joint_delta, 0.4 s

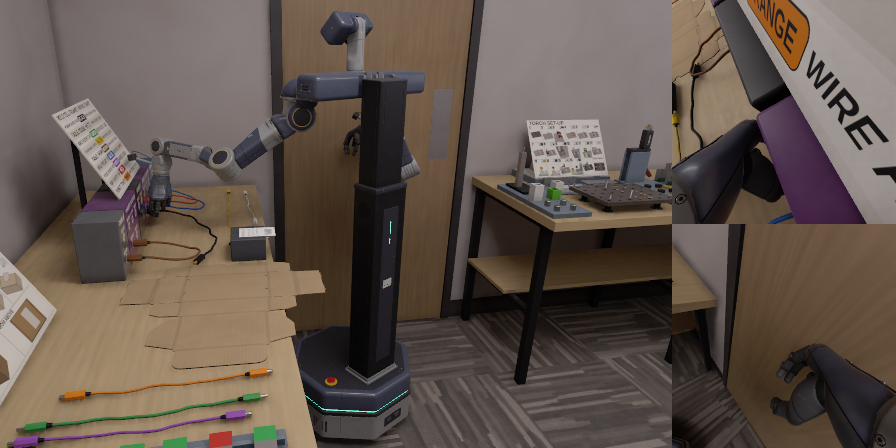R joints 95 30 -61 123 50 -95 4, 379 -331 172, 2 21 -98, 100 -9 0, 28, tips 15 25 124, 24 68 125, 6 69 125, -10 40 66, -21 39 60. L joints 62 60 -58 51 33 -95 135, 481 585 57, 45 -5 -89, 80 -43 42, 29, tips 15 -25 124, 24 -68 125, 6 -69 126, -10 -41 65, -22 -40 57. Torso joints 653. Base. Camera -1272 1283 667, 69 -64 -35, -67 -74 2

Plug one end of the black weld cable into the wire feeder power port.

R500500500500500500500501t500500500i500500500m500499500r500500500l500500500 L555497476651505401526501t500500500i500500500m500500500r500500500l500500501 B500500500
